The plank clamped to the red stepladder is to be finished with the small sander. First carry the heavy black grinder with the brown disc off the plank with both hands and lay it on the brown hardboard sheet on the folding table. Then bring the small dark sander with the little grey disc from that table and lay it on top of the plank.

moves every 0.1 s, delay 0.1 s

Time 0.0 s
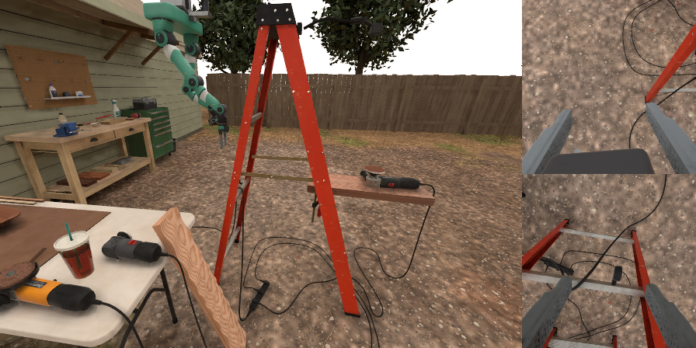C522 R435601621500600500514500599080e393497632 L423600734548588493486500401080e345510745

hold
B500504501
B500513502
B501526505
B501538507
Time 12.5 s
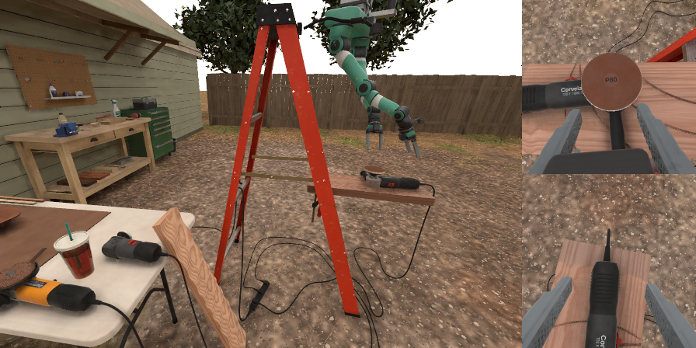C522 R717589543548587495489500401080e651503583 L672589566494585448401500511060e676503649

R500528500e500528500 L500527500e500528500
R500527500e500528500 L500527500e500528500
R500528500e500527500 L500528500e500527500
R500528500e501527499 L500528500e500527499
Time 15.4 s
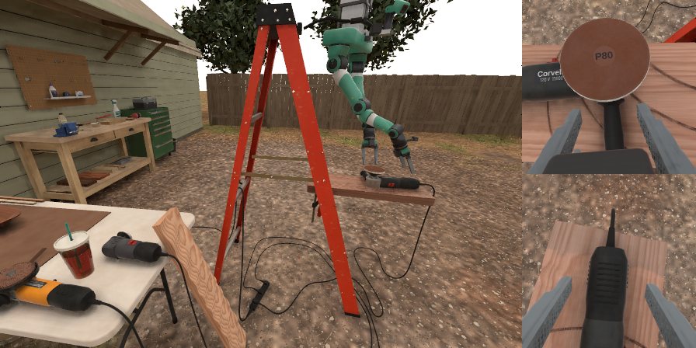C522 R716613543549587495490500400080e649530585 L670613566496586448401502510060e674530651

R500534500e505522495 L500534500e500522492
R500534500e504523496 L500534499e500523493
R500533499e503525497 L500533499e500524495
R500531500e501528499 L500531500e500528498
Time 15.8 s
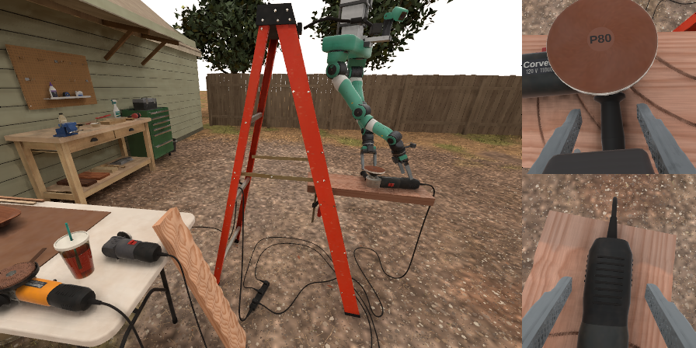C522 R716623543549587496491500400080e650537584 L670623566496585448401502510060e674537649

R500530500e501529500 L500530500e500529500
R500528500e499530501 L500528500e500531502
R500528500e499530501 L500528500e500530502
R500526500e498532503 L500526500e500532504
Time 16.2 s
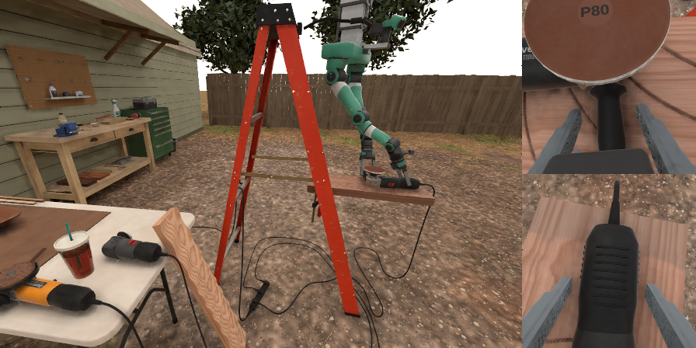C522 R716631543549587495490500400080e650544583 L670631566496585448401502510060e674544649

R500521500e495533505 L500521500e500534508
R500513500 L500513500
hold
hold
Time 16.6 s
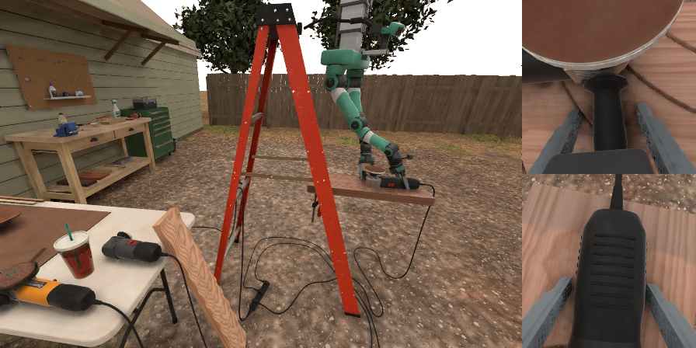C522 R716638544549587495490500400080e649554585 L670637566496586448401502510060e674554651

hold
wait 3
R500500500500500500460 L500500500500500500460
R500500500500500500460 L500500500500500500460
R500500500500500500460 L500500500500500500460
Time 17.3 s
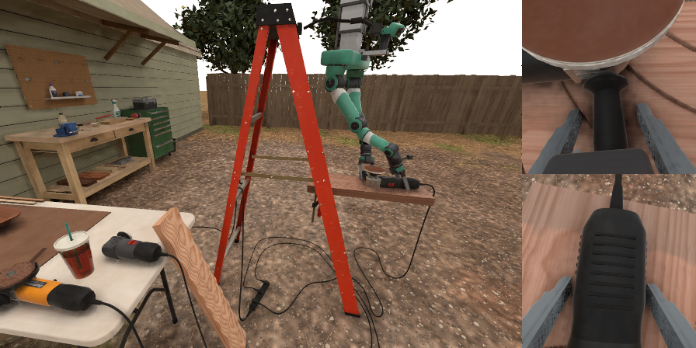C522 R716638543549587495490500400080e649554585 L670637566496585448401502510060e674554651

R500500500500500500460 L500500500500500500460
R500500500500500500460 L500500500500500500460
R500500500500500500490
R500500500500500500490
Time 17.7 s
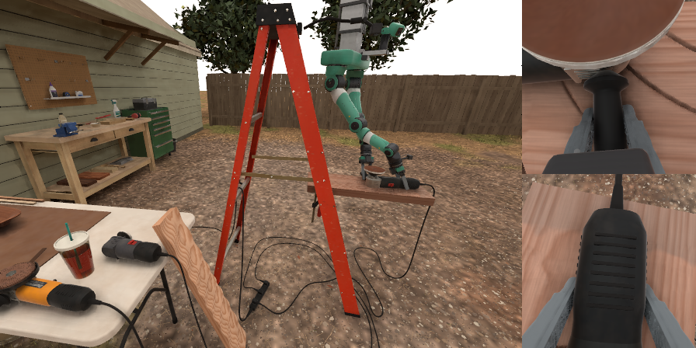C522 R716638544549587495490500400064e649555585 L670637566496585448401502510029e674554651

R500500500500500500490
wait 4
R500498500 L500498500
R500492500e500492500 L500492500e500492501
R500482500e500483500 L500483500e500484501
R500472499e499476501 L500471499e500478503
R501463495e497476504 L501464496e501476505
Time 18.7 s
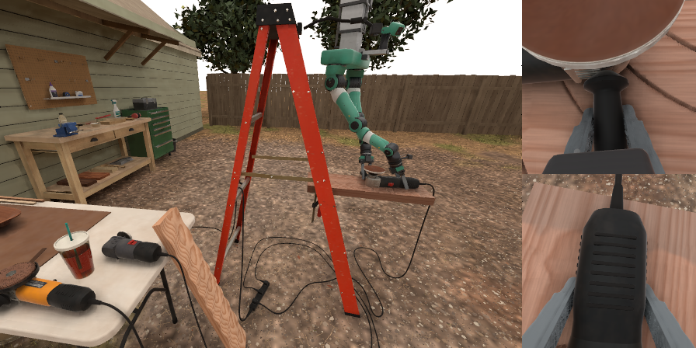C522 R715637545549587496490501400064e649553585 L670636567496586449401502510029e674553651

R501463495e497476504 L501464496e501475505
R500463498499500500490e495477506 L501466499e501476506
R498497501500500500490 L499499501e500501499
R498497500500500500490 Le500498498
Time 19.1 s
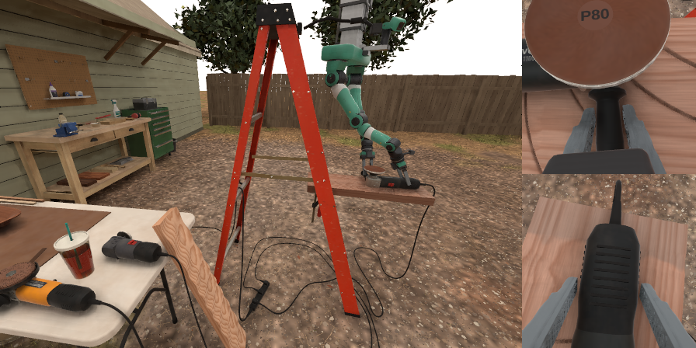C522 R716630543549587496490500400068e648549585 L670629566496585448401502510030e674549653

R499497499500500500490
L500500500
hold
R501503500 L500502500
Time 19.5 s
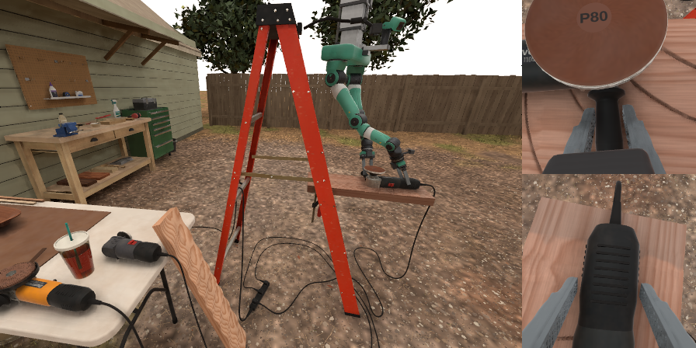C522 R715630543549587496490500400068e648549586 L670629566496585448401502510029e674549652

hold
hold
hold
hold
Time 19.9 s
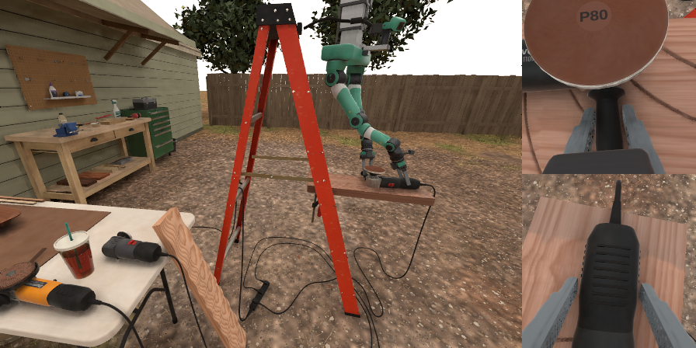C522 R716630543549587496490500400068e648548585 L670629566496585448401502510029e674548652

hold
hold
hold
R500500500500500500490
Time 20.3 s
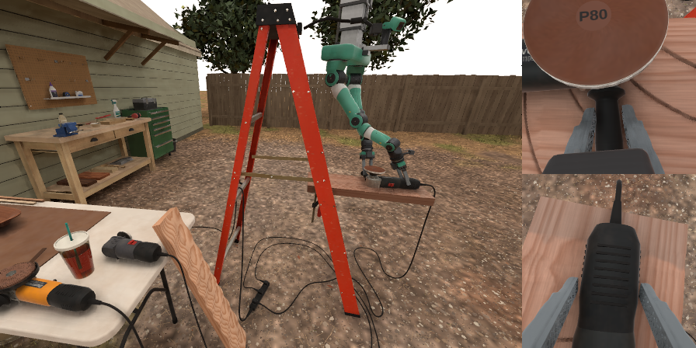C522 R716630543549587496490500400064e649548585 L670629566496585448401502510022e674548652

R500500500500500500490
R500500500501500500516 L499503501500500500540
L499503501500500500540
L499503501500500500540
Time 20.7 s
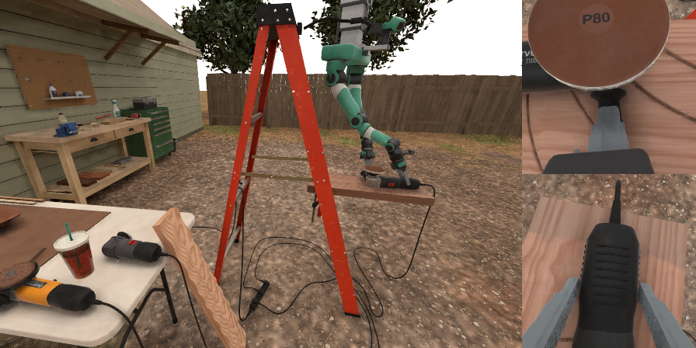C522 R716630543549587496490500400065e649548585 L670629566497585448401502510000e674548652

R500500500500500500500 L499502501501500500540
L502501500500500500540
L500499500500500501528
hold
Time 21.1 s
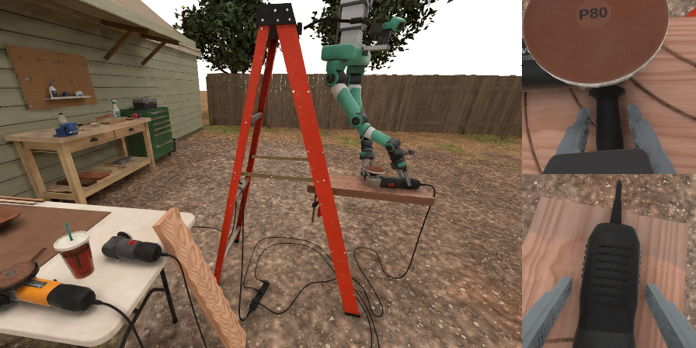C522 R716630543549587496490501400080e649548585 L670630566497586448401502510047e674548652

hold
L500500500
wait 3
R500502500e499505501 L500503500e500504500
R500509500e499512501 L500510500e500510500
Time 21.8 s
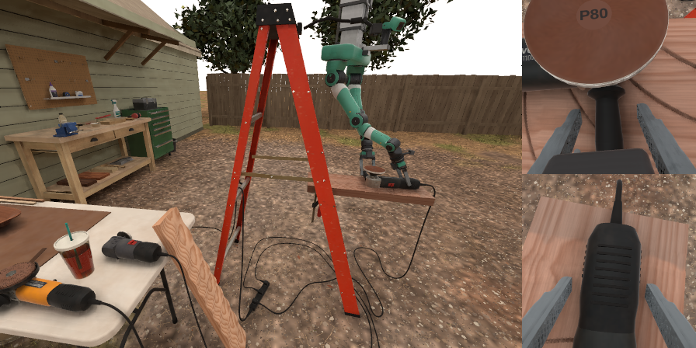C522 R716630543549587496490501400080e649548585 L670629566496585448400501510060e674548652

R500518500e499519501 L500518500e500518500
R500523500e499524501 L500522500e500523500
R500521500e500522500 L500521500e500522500
Re499515501 Le500515500
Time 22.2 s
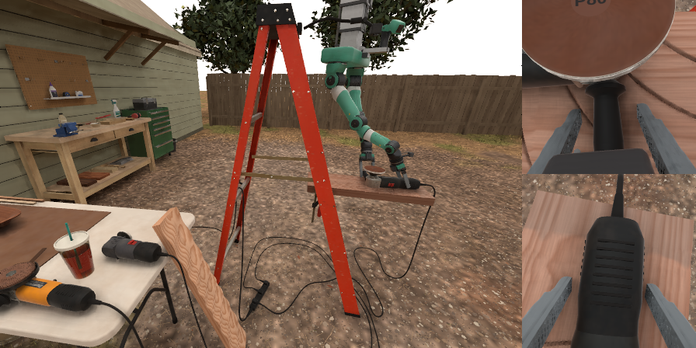C522 R716635543549587496490501400080e649552585 L670634566496585448400501510060e674553652

R500507500
hold
hold
hold
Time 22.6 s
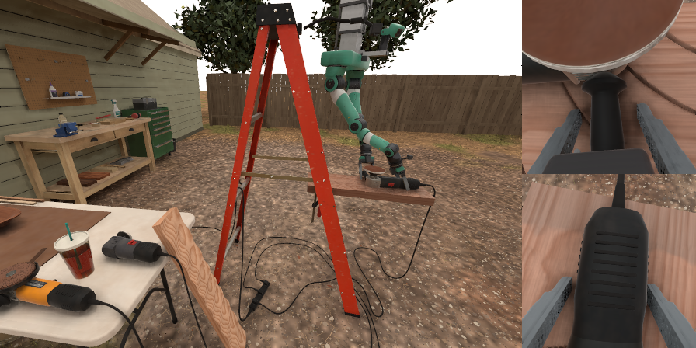C522 R716638543549587496490501400080e649556585 L670637566496585448400501510060e674556652

hold
R500500500500500500460 L500500500500500500460
R500500500500500500460 L500500499500500500460
R500500500500500500460 L500500499500500500460
R500500500500500500460 L500500500500500500460
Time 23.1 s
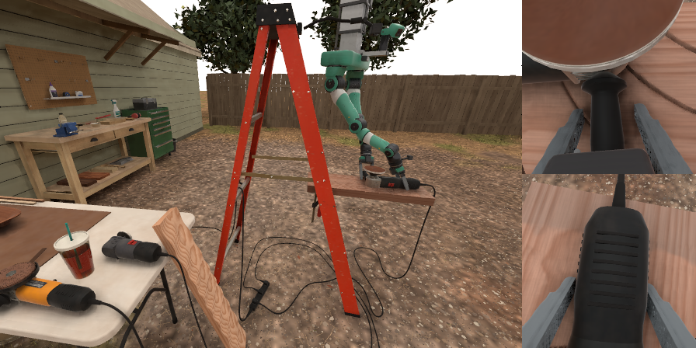C522 R716638543549587496490501400065e649556585 L670637566496585448400501510048e674556652

R500500500500500500490 L500500501500500500467
R500500500500500500490
R500500500501500500490
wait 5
R500497500 L498498501
R500491500e501491499 L498492501e499492500
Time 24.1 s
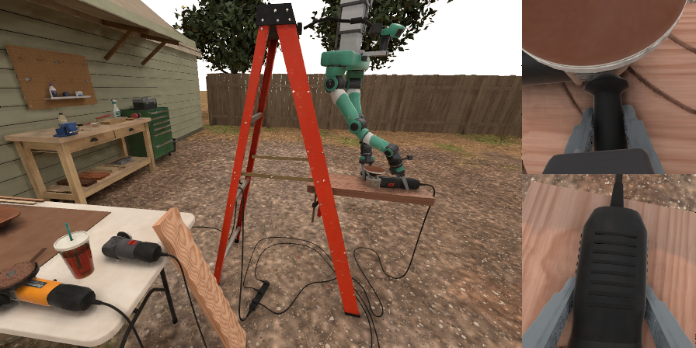C522 R716638543549587495490500401064e648556585 L670637566496585448401502510029e675556652

R500482500e500482499 L499483501e499483500
R501471499500500500500e500475500 L499472500e500477502
R502462495e498474503 L501464496e500475505
R502461495e497475504 L501463497e500475505
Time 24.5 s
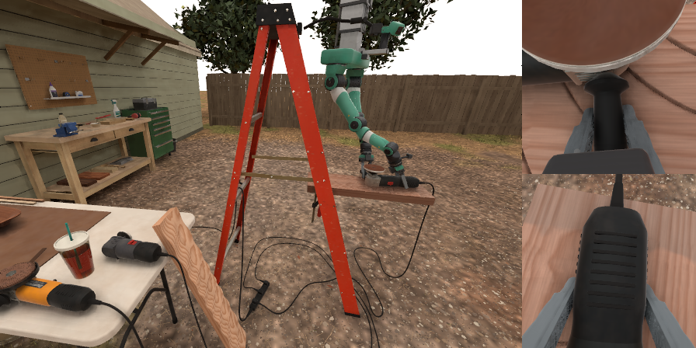C522 R715635545549587497490502401064e648552585 L670634567496586449400502510029e674553652

R500461497e496476505 L500465499e500475506
R500464498e497475504 L500468500e500474504
R501469497e500471501 L500473499e500471500
R501479497e505473496 L500482499e500474495
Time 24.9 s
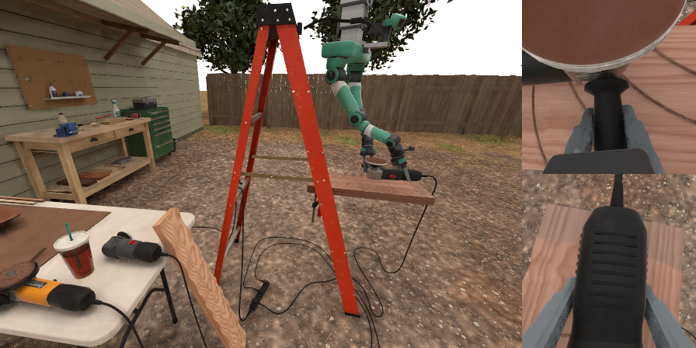C522 R715624544549587496490502401064e647544586 L670623566497586449401502510029e674544653

Re505482496 Le500482495
hold
hold
hold
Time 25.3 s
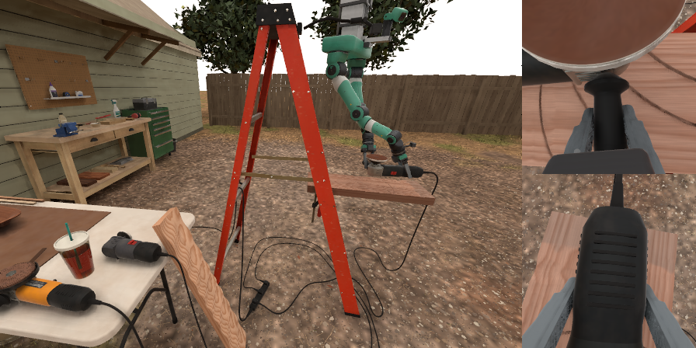C522 R715620544549587496490502401064e648537585 L670618566497586448401502510029e674537652

hold
hold
hold
hold
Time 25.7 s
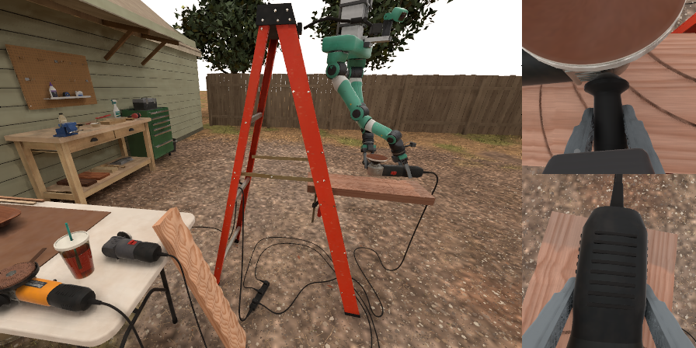C522 R715620544549587496490502401064e648537585 L670618566497586448401502510029e674537652

hold
B495502506
B486506516
B475511529
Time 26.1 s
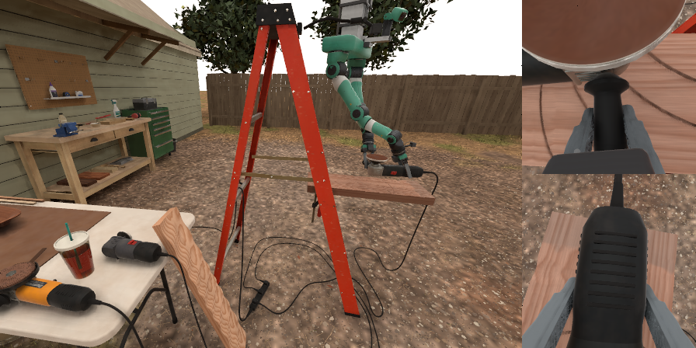C522 R716619544549587497490502400064e648537585 L670618567497585448400502509029e674537653

B465516540
B456519551
B449521559
B443523566
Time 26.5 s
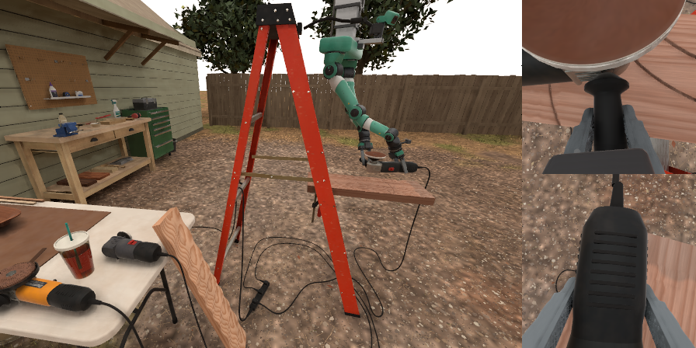C522 R721619566549587502502502400064e649537599 L673618583503585448400502498029e667537669

B440525570
B438525572
B438525572
B440524569
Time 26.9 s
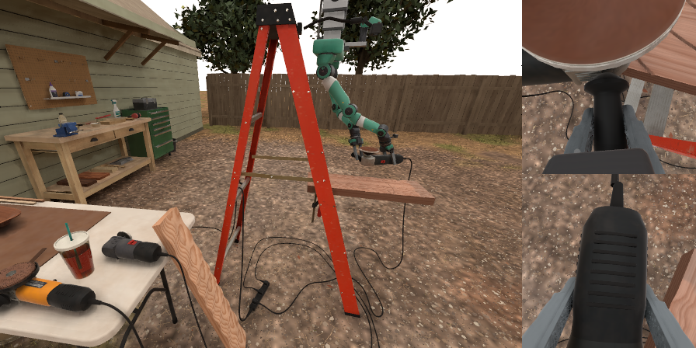C522 R723619607548587512522502402064e647537624 L673618613513585450403502478029e650537696

B445522564
B451520557
B459517548
B468514538
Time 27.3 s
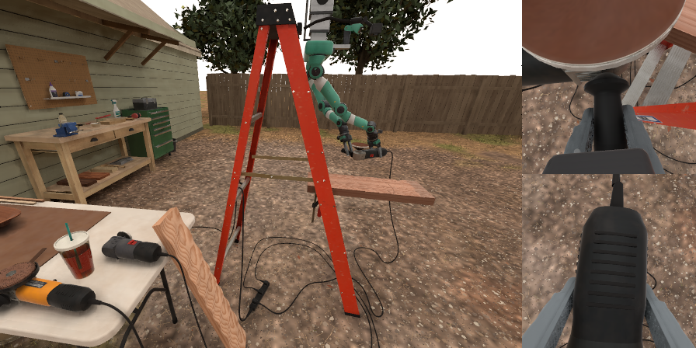C522 R718620644545587521540502408064e639537647 L667618641523585453409502460029e629537718

B478510526
B489505513
B496502504
B497501501
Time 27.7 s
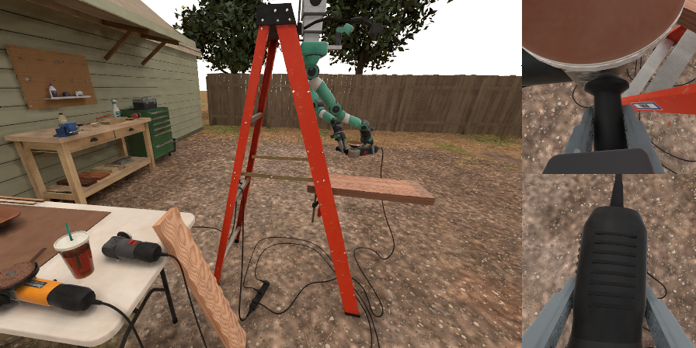C522 R713620660543587525548502412064e635537656 L663619653527585455412502452029e618537726

B493502502
B487503504
B482505506
B477506507
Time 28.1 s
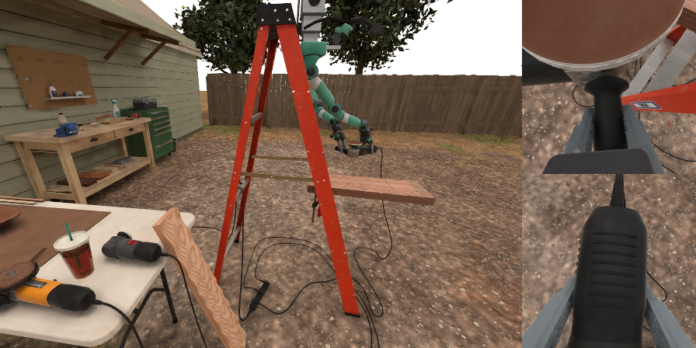C522 R711619661543587525548502412064e632537657 L661618654527585456413502452029e616537727

B473507508
B469508509
B466509511
B462509512
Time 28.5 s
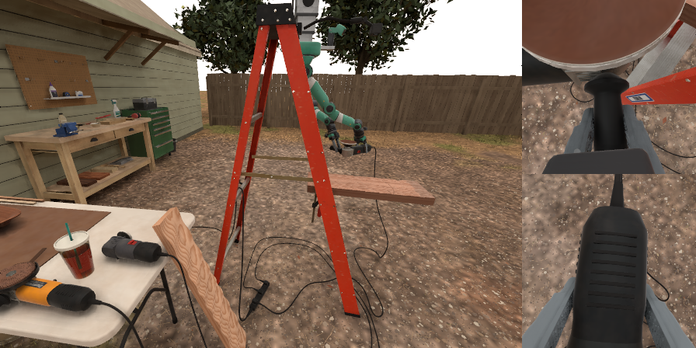C522 R701619667542587526550502414064e623537661 L651618659528585456414502450029e604537731

B458510513
B455511514
B451512515
B448513516
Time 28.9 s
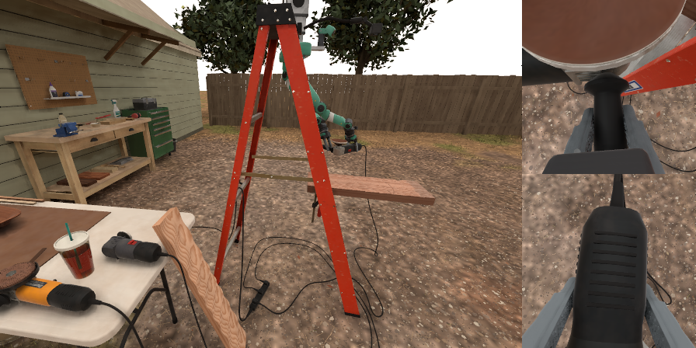C522 R686619677541587528554502416064e608537667 L636618666529585457416502446029e587537736

B445514517
B442514518
B439514519
B437515519
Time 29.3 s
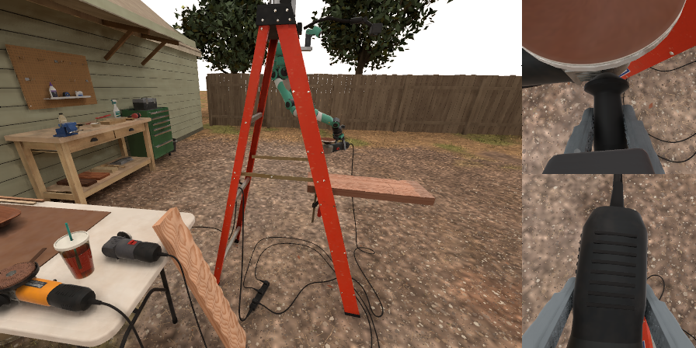C522 R665619688539587530558502418064e587537675 L616618675532585459419502442029e562537743

B435516520
B432516521
B430517521
B429517522
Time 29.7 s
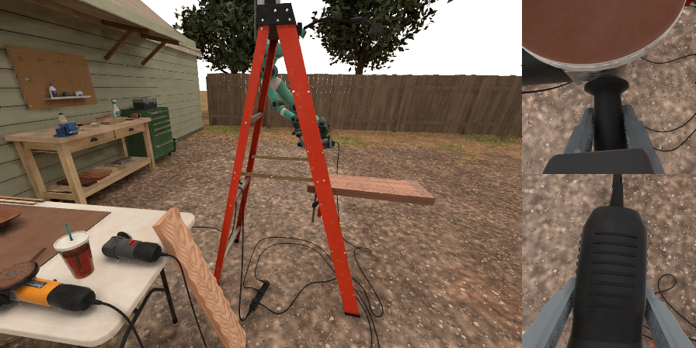C522 R639619701538587532563502422064e562537683 L591618685534585461422502437029e533537749

B428517522
B427517523
B426518523
B426518523
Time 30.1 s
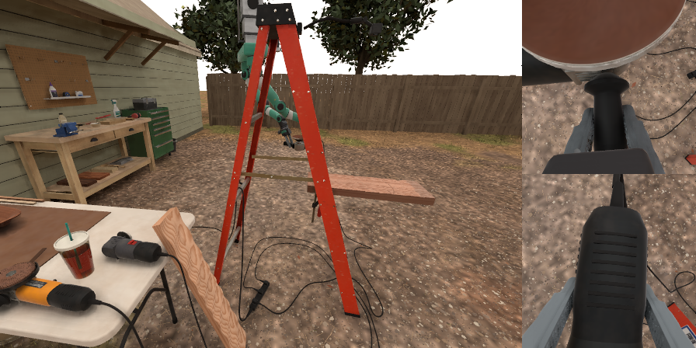C522 R609619712535587534567502426064e534537689 L562618693536585463426502432029e501537753

B426518523
B425518523
B425518523
B426517522
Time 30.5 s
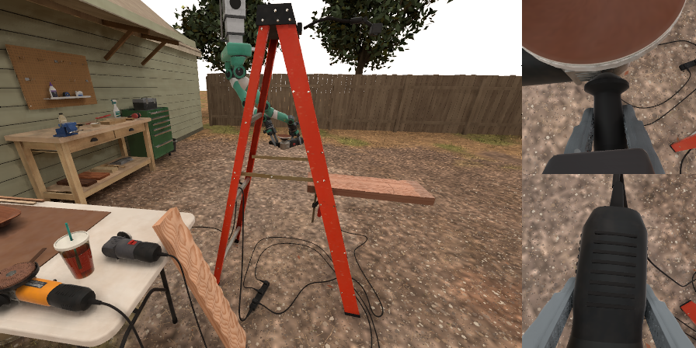C522 R577619722533587537572502431064e504537694 L532618700539585466431502427029e467537756

B427517522
B428517522
B430517522
B431517521
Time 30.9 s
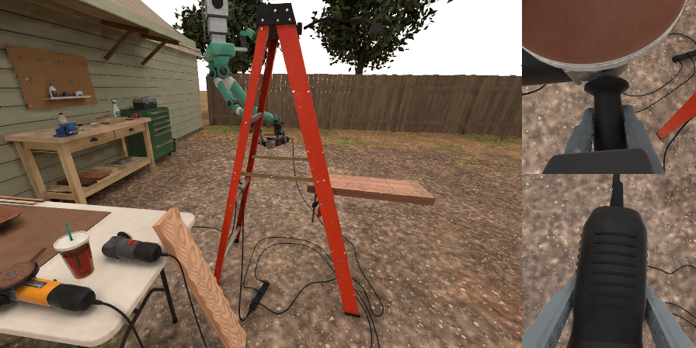C522 R542619731530587539577502437064e467537697 L498618705541586469437502422029e425537756

B433516521
B435516520
B437515519
B439515518
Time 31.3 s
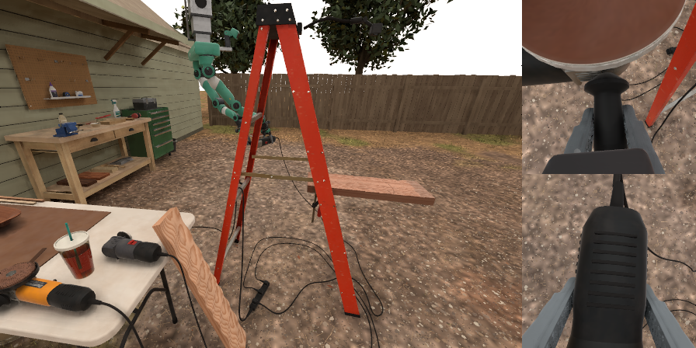C522 R516620735528587541581502441064e447537698 L474618707543585471441502419029e402537754

B442514518
B445513517
B449512516
B452512515
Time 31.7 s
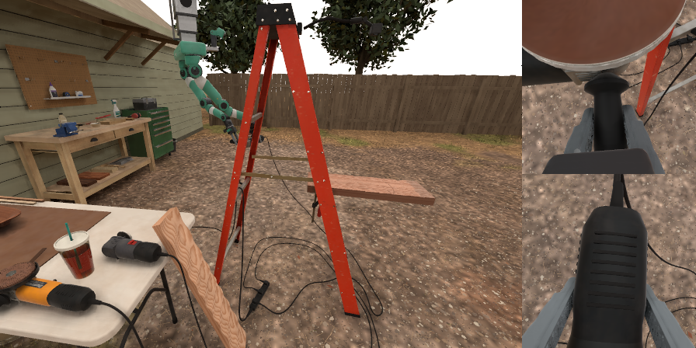C522 R491619738526587542584502445064e424537697 L450618708544585473446502416029e376537751

B455511514
B459510513
B463509512
B467509510
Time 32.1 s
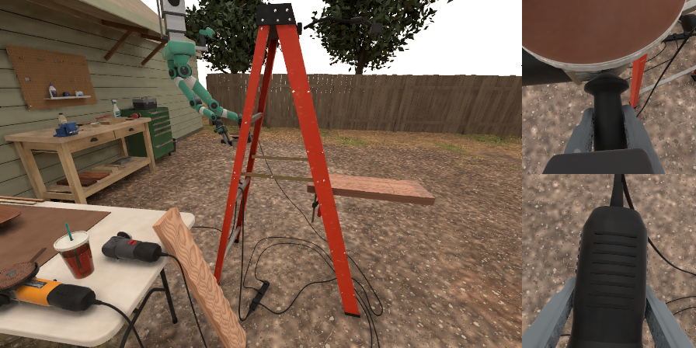C522 R470620739524587543586502449064e405537696 L431618707545585475449502414029e355537747

B470508509
B474506508
B479505507
B484504505
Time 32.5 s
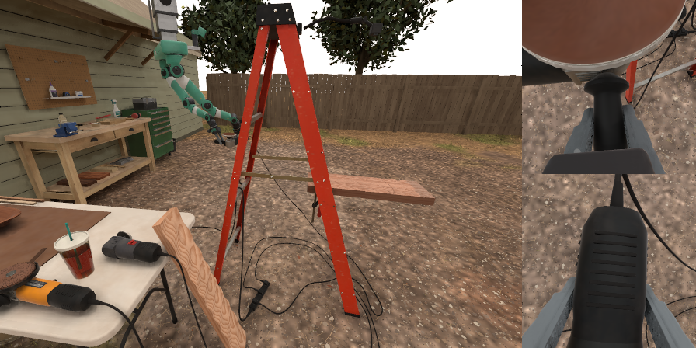C522 R457620740523587544587502451064e393537694 L418618707546585476451502413029e342537745

B488503503
B492502502
hold
hold
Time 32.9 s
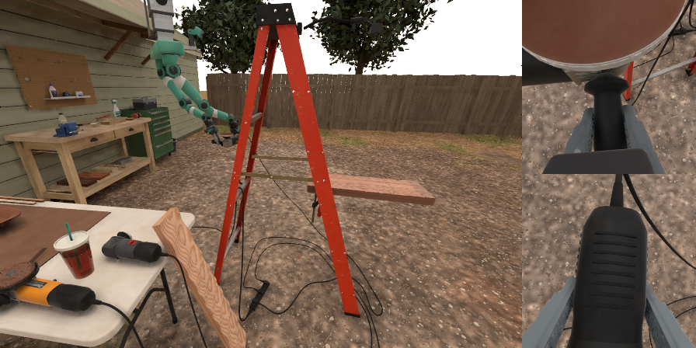C522 R451620739522587544588502452064e388537694 L413618706546585477452502412029e336537743

hold
hold
hold
R501496499500500500500 L501498500500500500500
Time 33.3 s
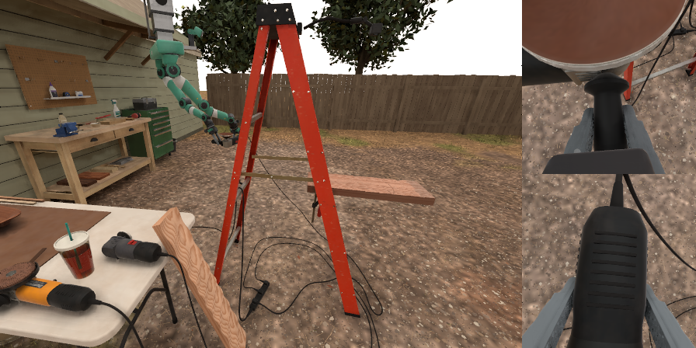C522 R451619740522587544588502452064e388537694 L413618706546585477452502412029e336537743

B499499499
B496497497
R501497499 B492493494
B487489490
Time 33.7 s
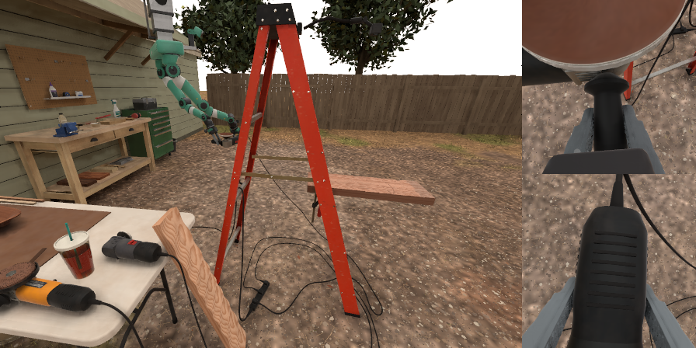C522 R451619739522587544588502452064e387537692 L413618705546586477452502412029e336537743

B483485487
B479482484
B475479480
B471476477
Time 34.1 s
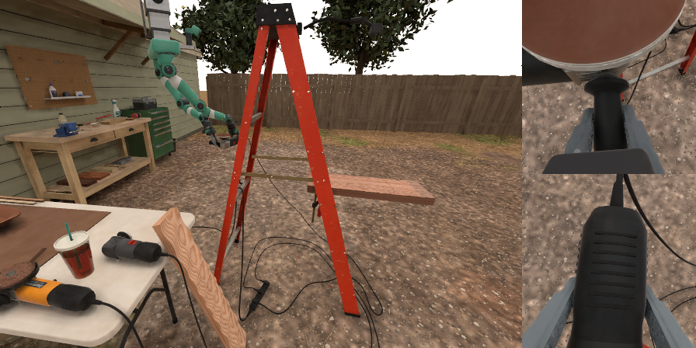C522 R449619725524587544586502449064e383537681 L409618693545586475449502414029e333537733

B467473474
B463470472
B460467469
B457464467
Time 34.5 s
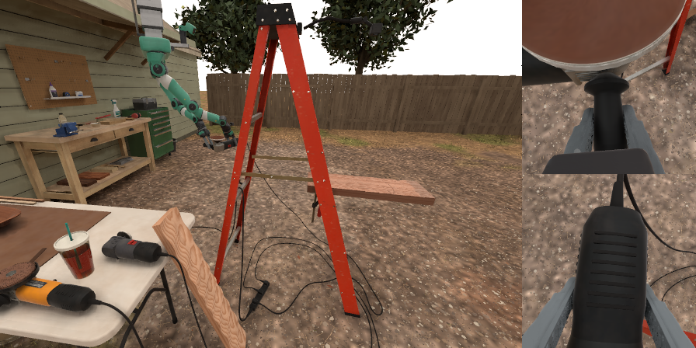C522 R441619695527587541581502441064e370537653 L399618666543586472442502419029e326537710

B454462465
B451460463
B449459460
B447457459
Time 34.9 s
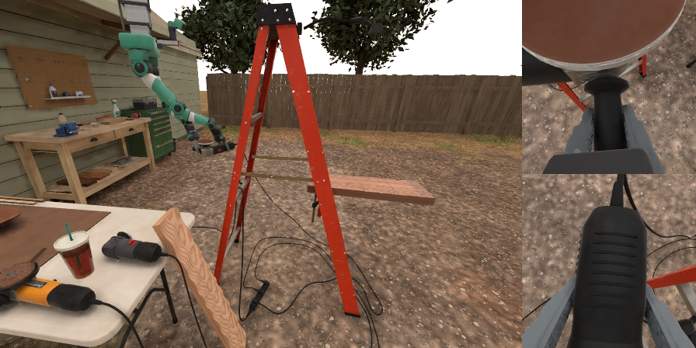C522 R430619662531587539575502434064e358537631 L386618638540586468434502425029e318537691

B445456458
B443454457
B442454456
B442453455
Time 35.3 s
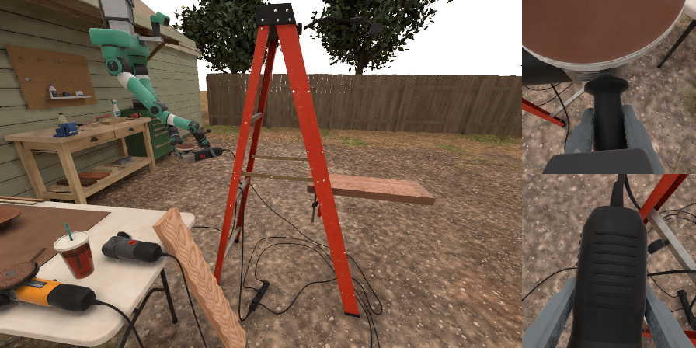C522 R411619621536587535567502425064e335537599 L364618602536586463425502433029e303537663

B441453455
B441453455
B441453455
B442453455
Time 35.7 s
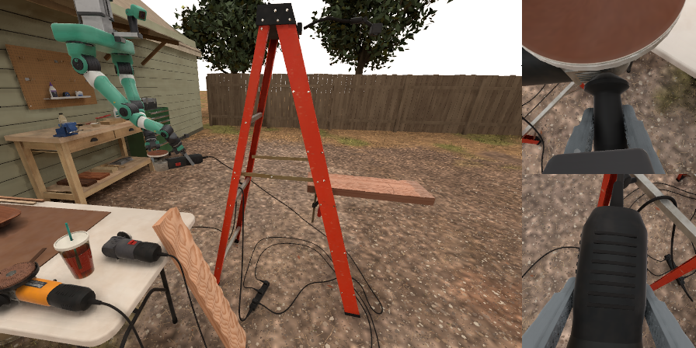C522 R384619580540587530556502417064e307537568 L335618568531586458417502444029e283537636

B443454456
B445456457
B447457459
B448458461
